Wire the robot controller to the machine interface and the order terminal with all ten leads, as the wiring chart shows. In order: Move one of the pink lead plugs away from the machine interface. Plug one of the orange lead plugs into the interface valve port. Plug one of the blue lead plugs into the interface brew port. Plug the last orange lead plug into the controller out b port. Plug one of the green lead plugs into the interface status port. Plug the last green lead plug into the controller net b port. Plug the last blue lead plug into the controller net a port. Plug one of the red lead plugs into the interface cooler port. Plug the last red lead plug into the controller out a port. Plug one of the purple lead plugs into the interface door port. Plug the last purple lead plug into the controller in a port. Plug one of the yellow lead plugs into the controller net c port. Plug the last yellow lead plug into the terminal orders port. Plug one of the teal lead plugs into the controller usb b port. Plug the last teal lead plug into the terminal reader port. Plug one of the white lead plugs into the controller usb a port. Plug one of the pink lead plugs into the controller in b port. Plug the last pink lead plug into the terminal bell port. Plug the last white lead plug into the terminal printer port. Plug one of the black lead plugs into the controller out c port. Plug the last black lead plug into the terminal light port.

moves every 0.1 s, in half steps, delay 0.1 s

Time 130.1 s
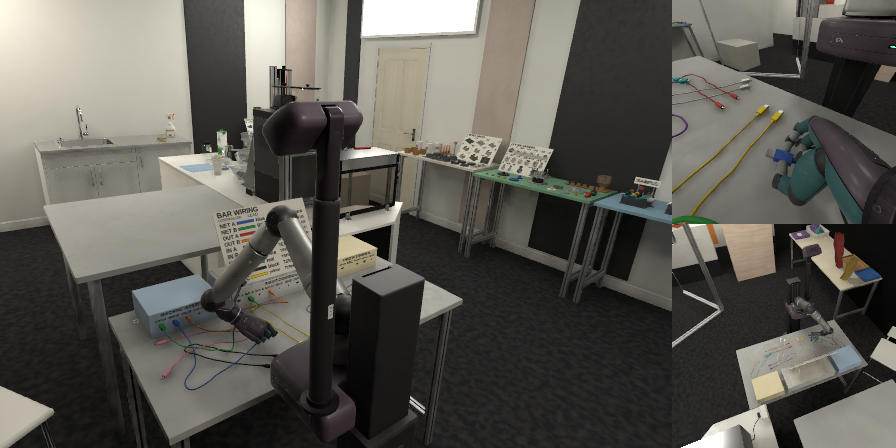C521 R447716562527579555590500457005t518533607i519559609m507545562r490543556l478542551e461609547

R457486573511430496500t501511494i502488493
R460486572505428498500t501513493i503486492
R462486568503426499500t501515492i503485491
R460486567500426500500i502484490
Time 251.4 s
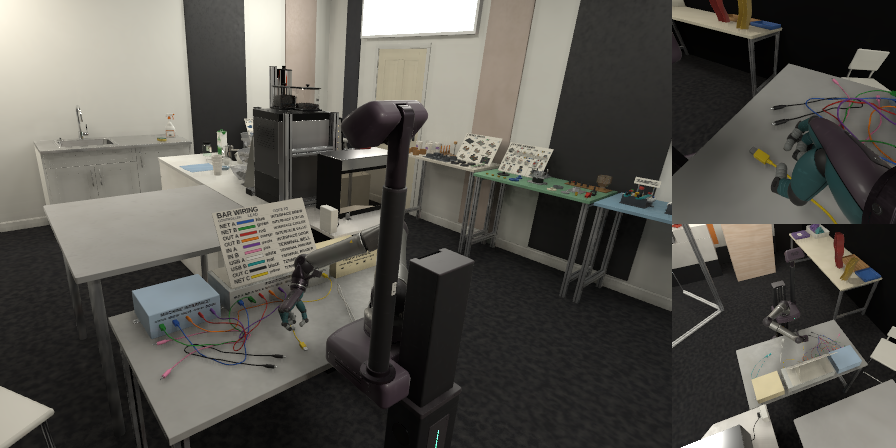C521 R475714562530588464424500435010t517529607i518565608m506544574r490540566l478539560e557633599

Re511510501
hold
hold
R510506489500508500500t500497500i499503500e521514498
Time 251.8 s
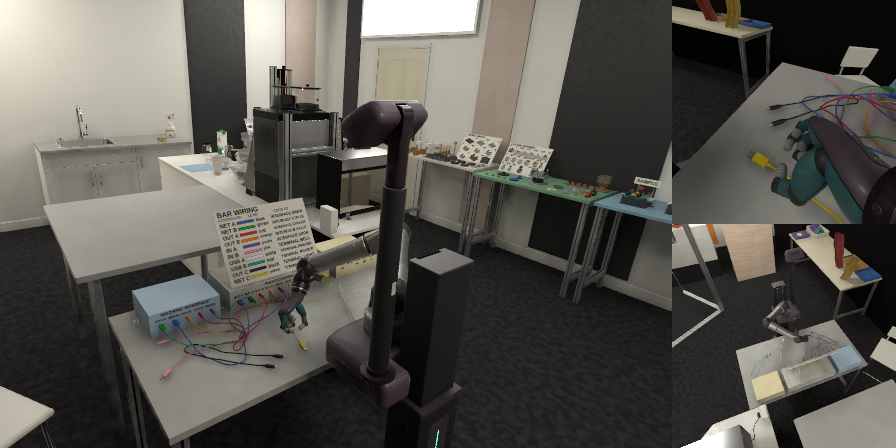C521 R474715561529588463422499437010t517529607i518565608m506544574r490540566l478539560e559634599

R519512478500516500500e542524495
R530520463500524500500e555522490
R535524457500526500500e557508487
R528536464500520500500e539508492
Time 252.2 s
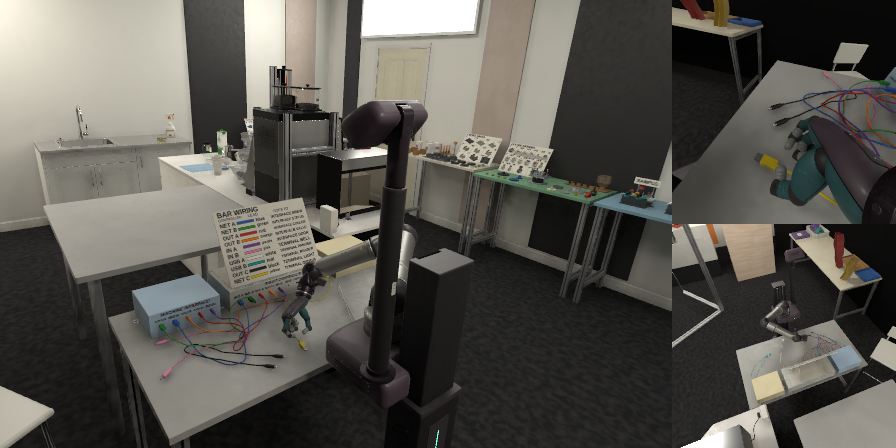C521 R478718556525588460415500447015t517526607i517568608m506544574r490540566l478539560e567637597

R517544477500512500500e514516498
R505540489e501522503
R502528496
R501514498
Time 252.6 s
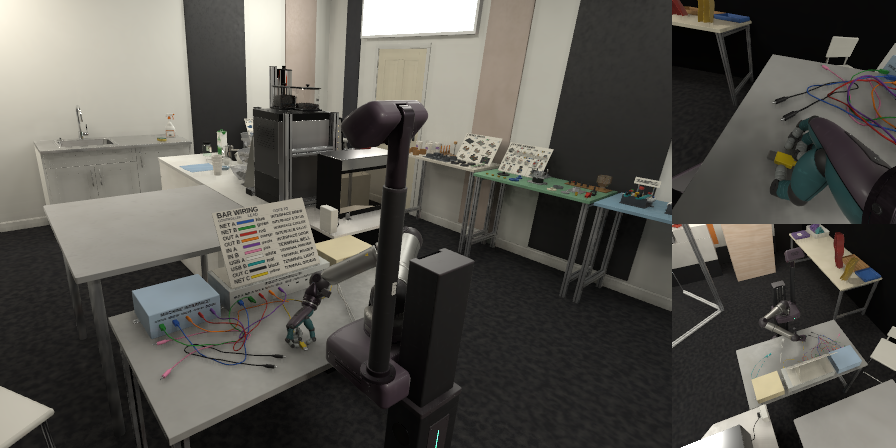C521 R480725553523588458412500452015t517526607i517568608m506544574r490540566l478539560e569640597

hold
hold
R501500498t500505500i501495500
hold
R500500500
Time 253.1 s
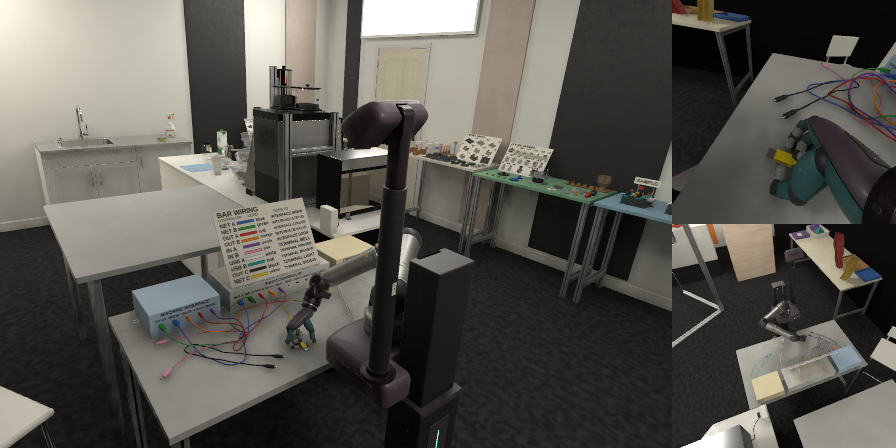C521 R480726553523588458412500452012t518528606i518566608m506544574r490540566l478539560e569640597

Ri500495500
Ri500495500
Rt499502500i500495500
Rt499499500i500499500
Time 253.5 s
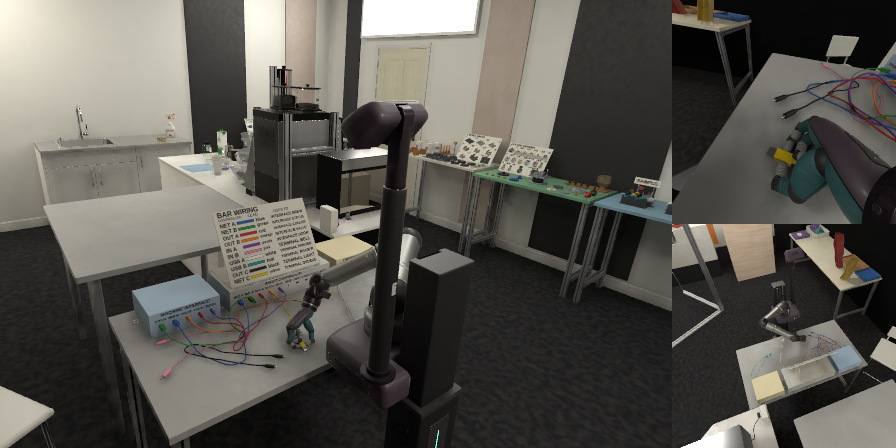C521 R480726553522588458412500452006t518531606i518560608m506544574r490540566l478539560e569640597

R503500499t500504498i501496498m500500499r500500498l501500499
Rt501510495i502491494m500500497r500500497l501500497
Rt502514493i503487492
R501496498t501508496i502491495m500500497r500500497
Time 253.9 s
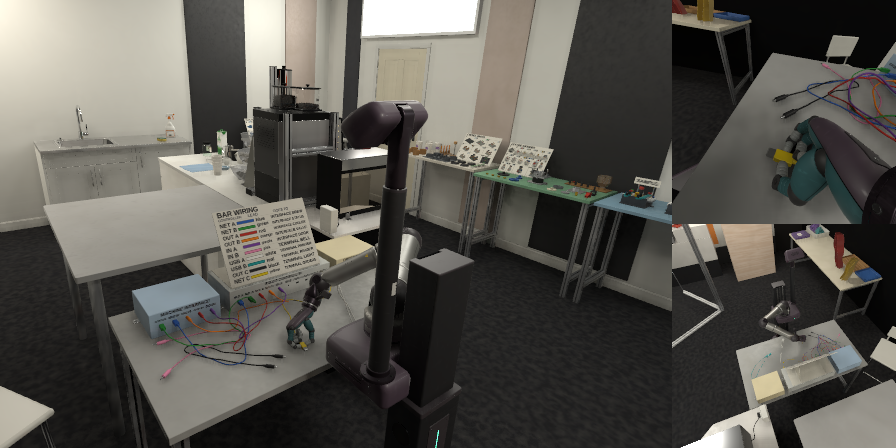C521 R480726553522588458412500452004t518532606i519559608m506544572r490540564l479540558e569640597

R501492498t500504498i499495497m500500497r500500497l501500498
R501486498m500500497l500500498
R502480496m500500497r500500497l500500498
R502474496i501494497m500500497l500500498
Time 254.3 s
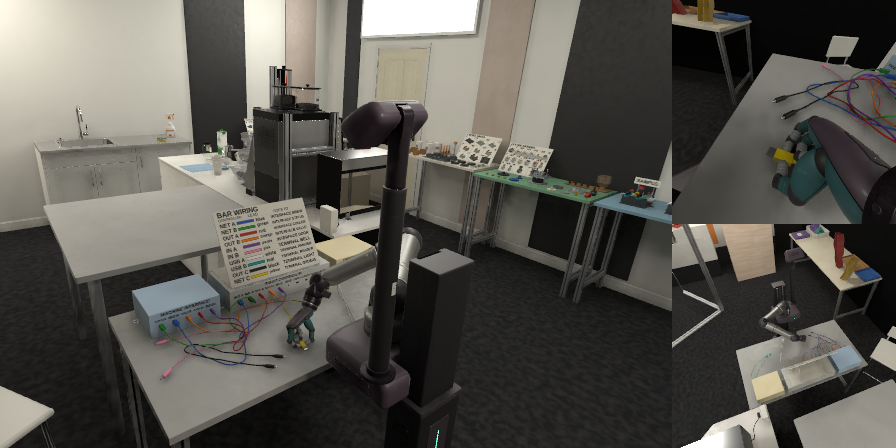C521 R480724553522588458412500452004t518533606i518560608m506544568r490540561l479540555e569639597

R502470496t500503498m500500497r500501497l500501498
R502474496
R502480496m500500497r500501498l500501498
R501488498
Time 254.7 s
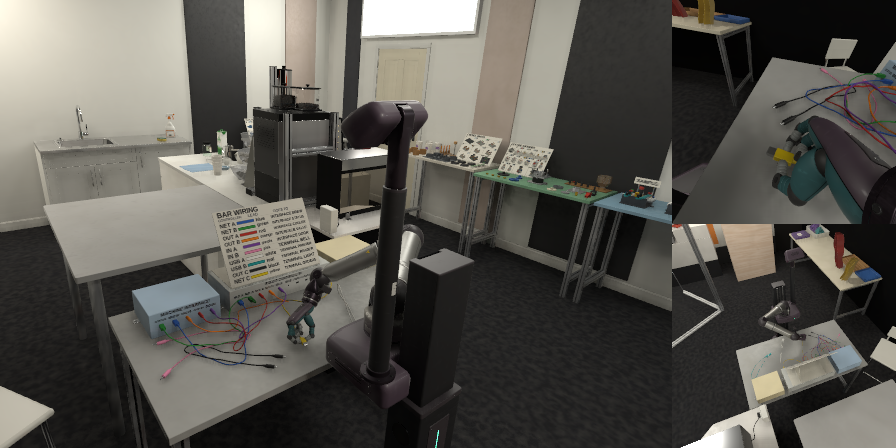C521 R481720553522588458412500452004t518533606i518560608m507544565r490540558l478541553e570636596

hold
Rm500501499r500501499l500501499
hold
hold
R508490512495500497500r500501499
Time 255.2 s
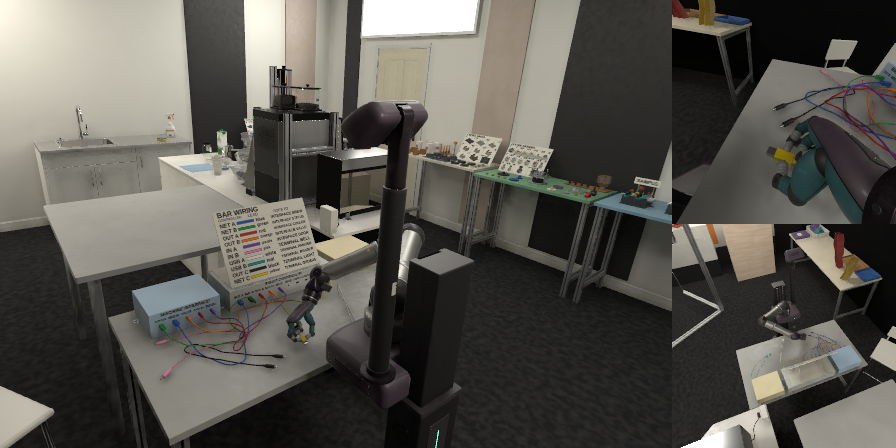C521 R481719553523588458412500452004t518533606i518560608m507545562r490541557l478542551e570636596

R515482529489496495500
R528476555485488491500
R537476577484478488500
R549480598484464488500i501493497r499501500
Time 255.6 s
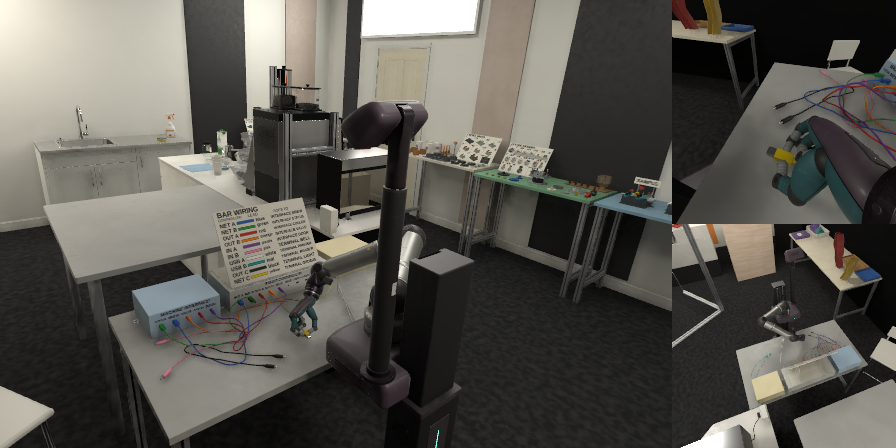C521 R485715561529583453415500447005t518533606i518560608m507545562r490542556l478542551e571637596

R556482612485452489500t501505497i502492495
R562480619487444490500t501507497i502490495e441520519
R562478623492438490500t500508496i502489494
R564478624495434491500t500510495i502488493
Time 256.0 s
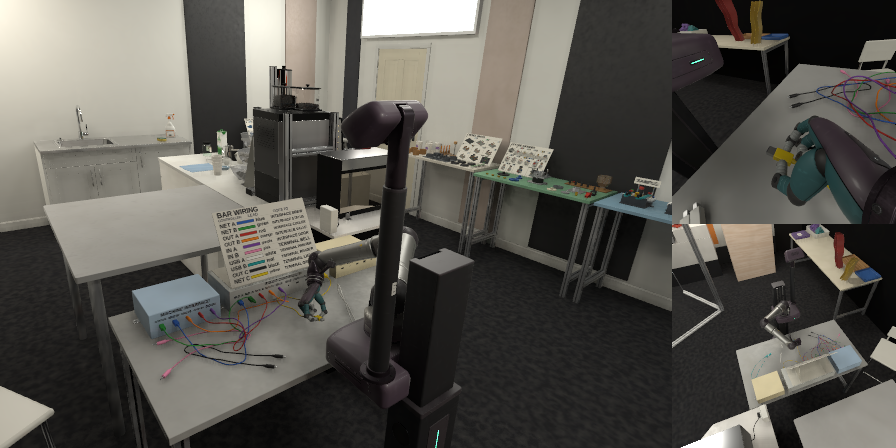C521 R496711582548578459436499423005t519533606i518560608m507545562r489543556l478542551e563640599

R565482622497432492500t501512493i503487492
R565482621499430493500
R567484621498428495500t501514493i502485492e407462501
R569486622500426496500i498485491e391430492
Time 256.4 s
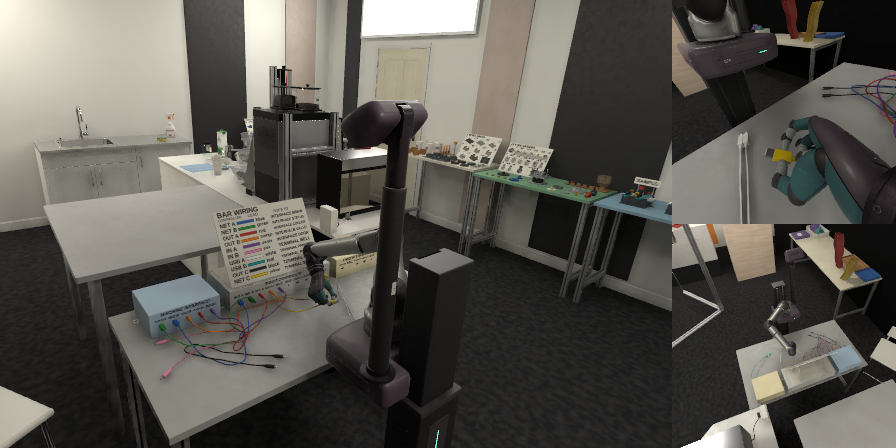C521 R508709606563576481473499404004t518533606i523559608m507545562r489543556l478542551e549638600

R568484624502424496500e390424485
R566480623503424497500e402432479
R565480621503424499500e421442476
R570480620501422498500e450452479
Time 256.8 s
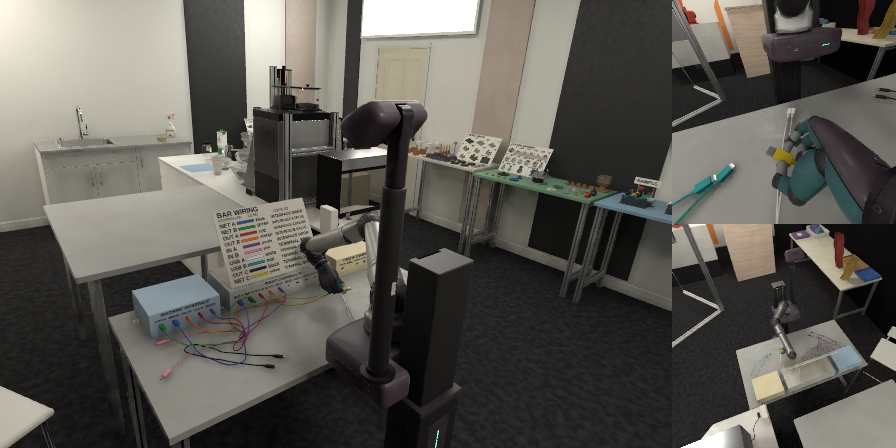C521 R520706629565575511517499401004t518533606i518559608m507545562r489543556l478542551e532626597

R573484618501422498500
R574486616501422498500
R575488614500422500500
R571490612502422501500
